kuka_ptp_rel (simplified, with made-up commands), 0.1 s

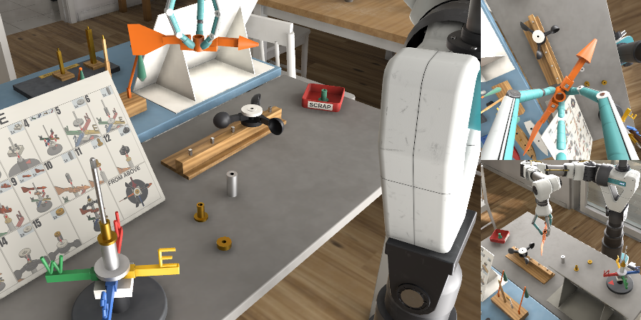R joints 109 47 -83 109 105 -103 -54, 562 -204 1060, 0 0 -100, -46 89 0, 18, tips 0 -19 199, 12 8 198, -11 7 198. Torso joints 299. Base. Camera -72 625 1462, 45 -70 -55, -84 -54 0

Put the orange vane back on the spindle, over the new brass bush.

PTP_REL {A1 2.37, A2 -2.23, A3 -0.61, A4 -0.63, A5 2.18, A6 0.21, A7 1.34}
GRIP(3.2)
